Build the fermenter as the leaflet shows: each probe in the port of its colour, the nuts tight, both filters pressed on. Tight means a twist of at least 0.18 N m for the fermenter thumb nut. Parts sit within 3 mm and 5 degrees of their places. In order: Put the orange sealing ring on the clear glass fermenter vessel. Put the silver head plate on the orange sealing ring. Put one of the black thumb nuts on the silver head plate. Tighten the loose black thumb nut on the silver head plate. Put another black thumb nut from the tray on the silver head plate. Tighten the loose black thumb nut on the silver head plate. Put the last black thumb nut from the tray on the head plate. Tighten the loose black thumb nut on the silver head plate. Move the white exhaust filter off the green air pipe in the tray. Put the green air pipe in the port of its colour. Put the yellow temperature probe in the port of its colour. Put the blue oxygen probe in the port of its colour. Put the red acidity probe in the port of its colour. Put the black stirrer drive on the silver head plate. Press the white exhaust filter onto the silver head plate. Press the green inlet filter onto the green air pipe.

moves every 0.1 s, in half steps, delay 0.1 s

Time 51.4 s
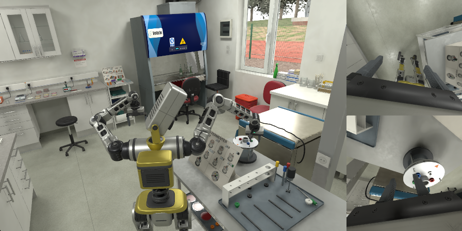C523 R631697575518591537406506533046e561606551 L427659598500600500600500500110e370635567

R507532389523468498500e579486385
R511532392525470499500e573516418
R513532392526472501497e568544454
R513528392528472501500e570568473
R513526390530474502500e574584465
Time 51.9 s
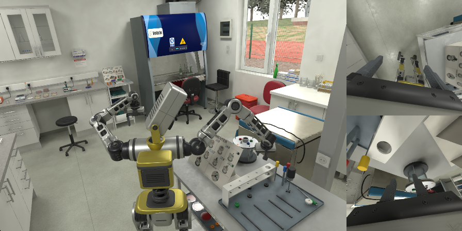C523 R633705546506579561400501508043e580612531 L427659598500600500600500500110e370635567

R511526390532474502500e574598453
R509532392532476502497e570606434
R509548398528478503507
R511568410522482502500
R508592447516488501500
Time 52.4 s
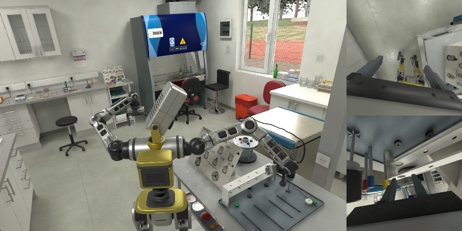C523 R636716518490561578401499487040e597641514 L427659598500600500600500500110e370635567

R507606487512496500500
R503598517508500500500
R499576526
R498542520
R500516508
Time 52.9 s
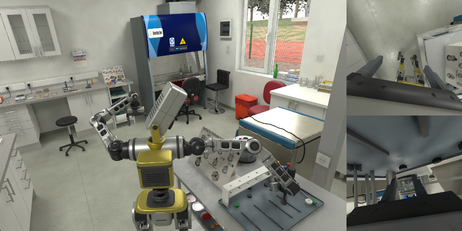C523 R636738520488556582401500485040e598660505 L427659598500600500600500500110e370635567

hold
R500500500
R500500502
R497512514
R497524528
R493530537
